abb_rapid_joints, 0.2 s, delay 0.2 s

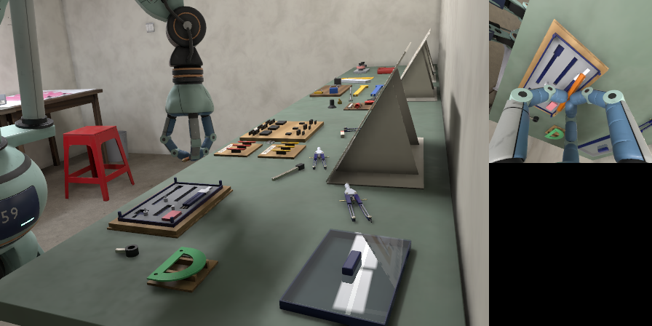R joints -28 25 110 -17 40 26, 395 184 85, 2 -12 -99, 97 25 -1, 3, tips 0 -13 132, 6 5 133, -6 5 132. Torso joints 255. Base. Camera 899 -492 316, -48 83 -28, 88 48 -7
MoveAbsJ [-27.5,25.5,110.4,-16.9,39.7,26.2], vmax, fine, tool0;
g_MoveTo 3.1;
Set_thumb [0.0,-13.2,132.3];
Set_index [5.7,4.8,132.8];
Set_middle [-6.4,4.9,132.4];
Set_torso [255.0];
Set_base [0.0,0.0,0.0];

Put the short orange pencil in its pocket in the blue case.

MoveAbsJ [-26.9,29.2,113.6,-20.5,33.6,39.3], vmax, fine, tool0;
g_MoveTo 0.0;
Set_thumb [0.0,-8.2,129.1];
Set_index [-1.3,-0.4,126.7];
Set_middle [0.3,-0.3,126.6];
